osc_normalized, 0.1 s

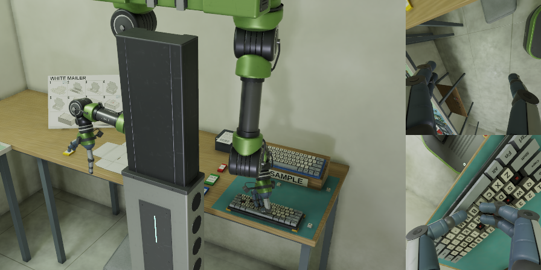R 262 -209 831, 5 6 -100, 70 71 7, 19, tips 0 -19 129, 12 18 131, -12 18 131. L 46 524 976, -4 36 -93, -27 -90 -33, 126, tips 0 75 145, 12 -74 147, -12 -74 147. Base. Camera -1126 -686 1933, 78 42 -47, 47 -88 0

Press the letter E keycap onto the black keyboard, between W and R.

[0.000, 0.000, 0.000, 0.000, 0.000, 0.000, 0.69, 0.000, 0.000, 0.000, 0.000, 0.000, 0.000, 0.000, 0.000, 0.000, 0.000, 0.000, 0.000, 0.000, 0.000, 0.000, -1.00, 0.000, 0.000, 0.000, 0.000, 0.000, 0.000, 0.000, 0.000, 0.000, 0.000, 0.000, 0.000]
